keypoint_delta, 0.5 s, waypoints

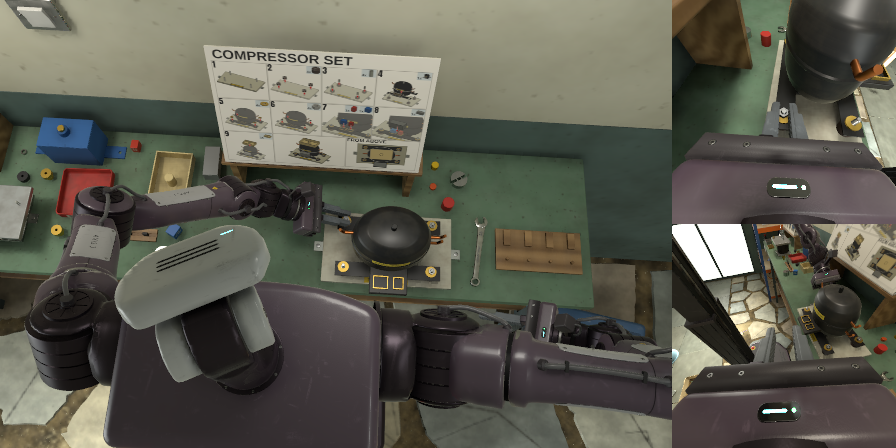R 275 1089 171, -89 40 23, 26 0 97, 24. L 20 1281 448, 85 52 -3, -3 0 -100, 12. Base. Camera 1339, 0 95 32, 100 0 0

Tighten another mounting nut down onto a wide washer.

R500500500 L500501501499499483501500513 B500500500
